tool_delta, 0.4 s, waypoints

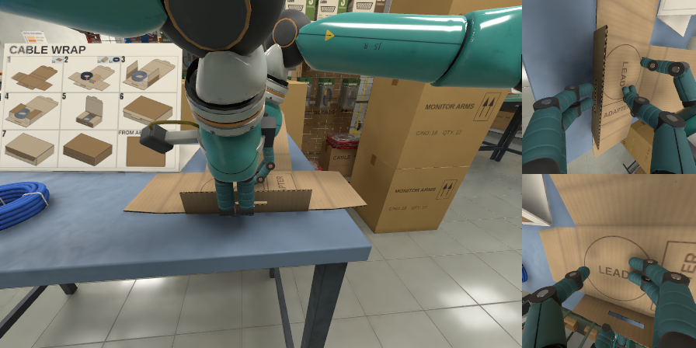R -51 174 353, -39 92 -1, 92 39 8, 55, tips 0 -37 146, 12 36 147, -12 35 146. L -35 150 262, -5 82 57, -7 -58 81, 44, tips 0 31 146, 12 -30 147, -12 -30 147. Base. Head -25 27. Camera 1067, 0 45 89, 100 0 0

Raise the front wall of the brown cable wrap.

R498502458501502518542t500487500i500518500m500533498 L508515457501498518561t500534500i500466500m500467500 B500500500
